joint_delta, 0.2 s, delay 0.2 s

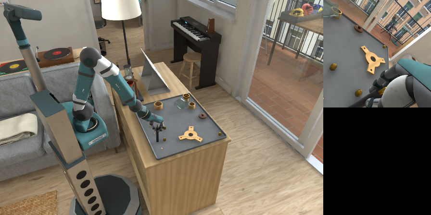R joints 39 13 142 -12 0, 391 -247 118, 0 0 -100, 78 -63 0, 8, tips 15 34 124, 22 58 125, 4 55 125. Torso joints 627. Base. Camera -251 -1056 1094, 51 60 -62, 74 -67 -4

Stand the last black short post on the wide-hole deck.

R500455496549500492t502518494i499487495m500493498 B500500500
